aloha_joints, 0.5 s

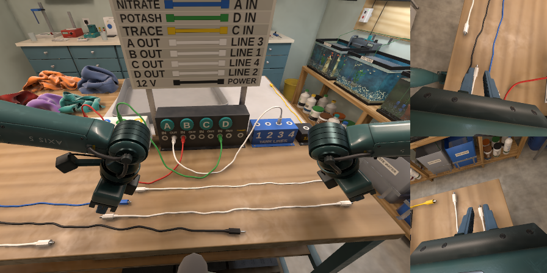R joints 116 58 -132 126 -107 103 -25, 357 -381 917, 0 -64 -76, -100 1 0, 22. L joints 106 34 -115 122 -90 100 -6, 359 215 915, 0 50 -86, 100 0 0, 22. Torso joints 357. Base. Camera 115 -5 1296, 78 -4 -62, -6 -100 0
[1.854, 0.595, -2.012, 2.122, -1.566, 1.739, -0.104, 0.20, 2.027, 1.004, -2.310, 2.195, -1.870, 1.789, -0.433, 0.20, 0.357, 0.000, 0.000, 0.000]

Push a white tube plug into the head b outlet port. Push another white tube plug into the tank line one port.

[1.764, 0.580, -2.056, 2.092, -1.637, 1.684, -0.040, 0.20, 1.909, 0.960, -2.335, 2.158, -1.954, 1.712, -0.379, 0.20, 0.357, 0.000, 0.000, 0.000]
